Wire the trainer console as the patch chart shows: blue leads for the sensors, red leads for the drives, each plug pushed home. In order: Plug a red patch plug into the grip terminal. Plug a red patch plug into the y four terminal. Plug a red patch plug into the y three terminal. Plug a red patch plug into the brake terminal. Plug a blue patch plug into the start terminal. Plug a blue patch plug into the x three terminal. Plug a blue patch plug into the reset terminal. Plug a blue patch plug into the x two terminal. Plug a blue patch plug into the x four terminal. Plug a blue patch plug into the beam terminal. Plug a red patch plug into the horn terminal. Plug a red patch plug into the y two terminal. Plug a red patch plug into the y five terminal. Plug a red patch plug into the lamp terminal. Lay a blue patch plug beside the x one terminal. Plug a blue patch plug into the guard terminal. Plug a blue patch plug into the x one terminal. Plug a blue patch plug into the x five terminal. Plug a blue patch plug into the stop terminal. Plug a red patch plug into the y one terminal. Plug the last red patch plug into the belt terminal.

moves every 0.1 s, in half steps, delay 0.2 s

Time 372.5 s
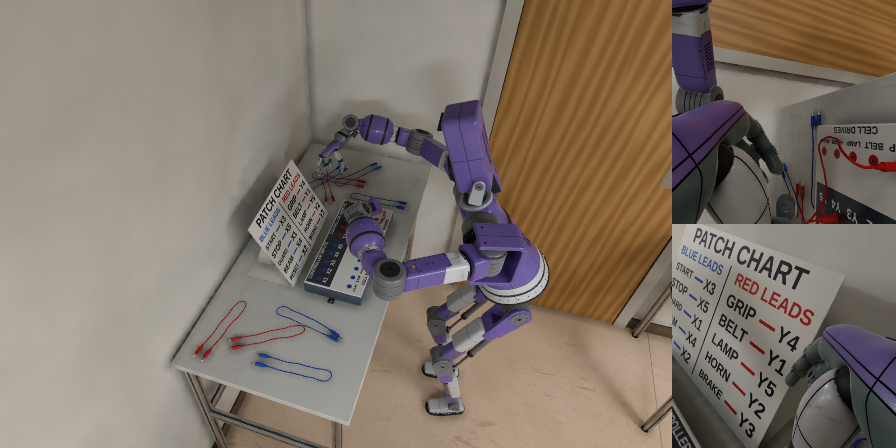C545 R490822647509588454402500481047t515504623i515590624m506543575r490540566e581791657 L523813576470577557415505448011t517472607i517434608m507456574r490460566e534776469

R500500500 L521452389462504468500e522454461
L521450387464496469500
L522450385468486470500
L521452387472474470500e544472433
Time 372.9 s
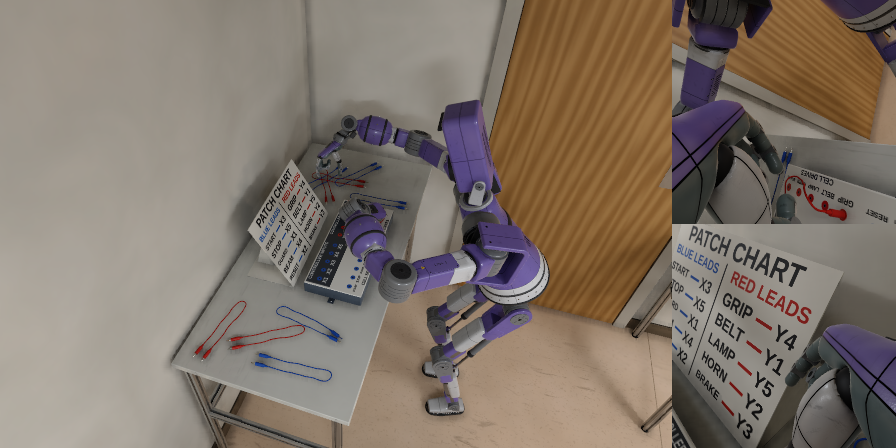C545 R490822647509588454402500482047t515504623i515590624m506543575r490540566e579791656 L528804552489593535415510448011t517472607i517434608m507456574r490460566e538766460

L519452386478464471500e556474422
L519454386484454473500e574482411
L521456381489448477500e590496402
L526456380495442484500e611508396
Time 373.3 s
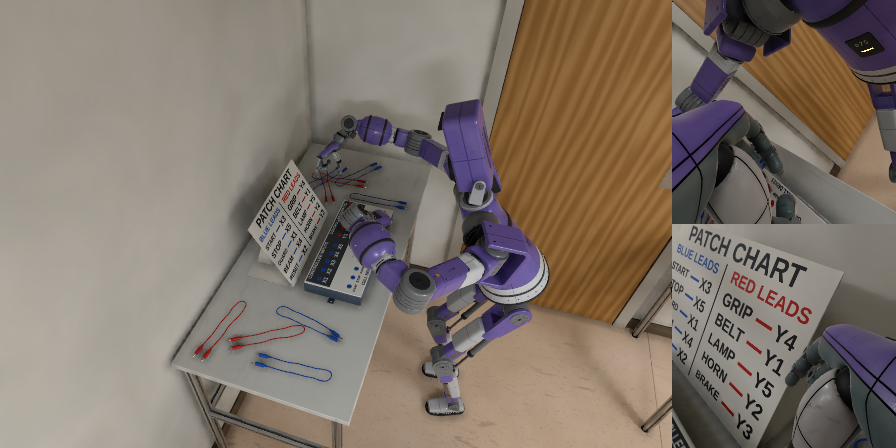C545 R490822647509588454402500482047t515504623i515590624m506543575r490540566e579791656 L532795529503598518430514430011t517472607i517434608m507456574r490460566e547760446

L530460381501438490500e626524401
L529458383504432495500e640534410
L527458382506432496500e643542428
L525456384507434498500
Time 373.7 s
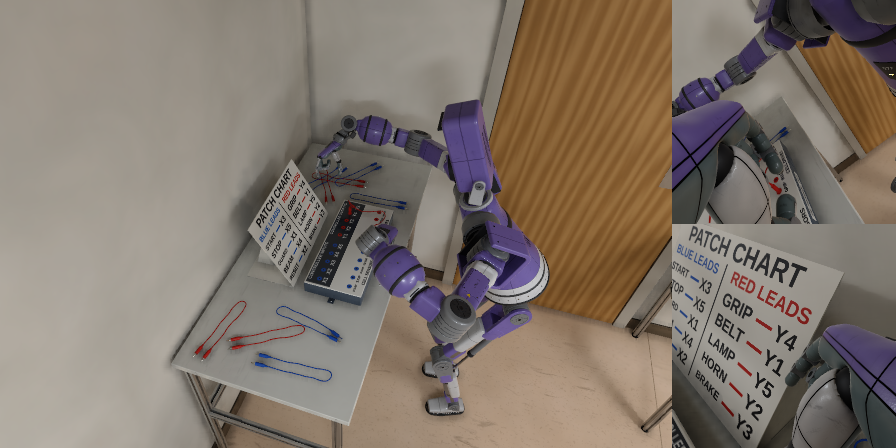C545 R490822647509588454402500482047t515504623i515590624m506543575r490540566e579791656 L538786504505598518467519408011t517472607i517434608m507456574r490460566e569761426

L523456383504434499500
L525454384504436499500
L526452386504440499500
L528454385504446501500
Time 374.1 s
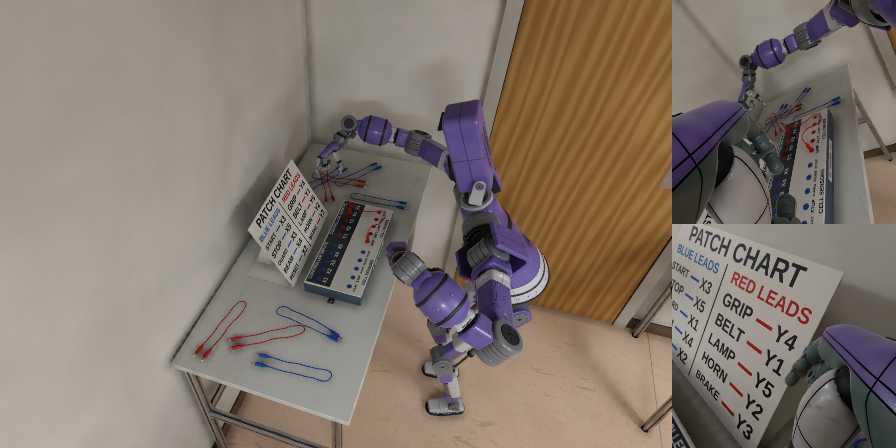C545 R490822647509588454402500482047t515504623i515590624m506543575r490540566e579791656 L543777481496597523513523404011t517472607i517434608m507456574r490460566e596770414

L528458387502454501500
L524462398500464500500
L519468420500476500500
L512478447500486500500
